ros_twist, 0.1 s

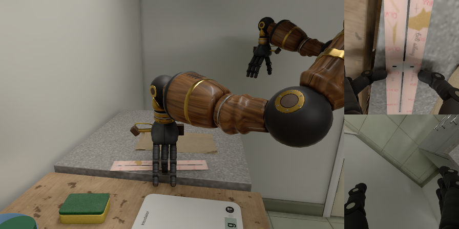R 699 -237 187, 0 0 -100, 0 100 0, 126, tips 0 -75 145, 23 74 147, 0 74 147, -23 74 147. L 468 512 5, 4 -2 -100, 82 -57 4, 50, tips 0 37 134, 23 -98 133, 0 -31 131, -23 -96 135. Camera -72 866 373, 78 -55 -31, -57 -82 0

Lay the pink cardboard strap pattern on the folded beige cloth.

right_twist: {linear: {x: 0.000, y: 0.000, z: 0.000}, angular: {x: 0.00, y: 0.00, z: 0.00}}
right_gripper: {position: 0.126}
right_thumb: {thumb_x: 0.000, thumb_y: 0.000, thumb_z: 0.000}
right_index: {index_x: 0.000, index_y: 0.000, index_z: 0.000}
right_middle: {middle_x: 0.000, middle_y: 0.000, middle_z: 0.000}
right_ring: {ring_x: 0.000, ring_y: 0.000, ring_z: 0.000}
left_twist: {linear: {x: 0.008, y: 0.005, z: 0.043}, angular: {x: 0.00, y: 0.00, z: 0.00}}
left_gripper: {position: 0.035}
left_thumb: {thumb_x: 0.000, thumb_y: 0.000, thumb_z: 0.000}
left_index: {index_x: 0.000, index_y: 0.027, index_z: 0.022}
left_middle: {middle_x: 0.000, middle_y: 0.000, middle_z: 0.000}
left_ring: {ring_x: 0.000, ring_y: 0.011, ring_z: 0.006}
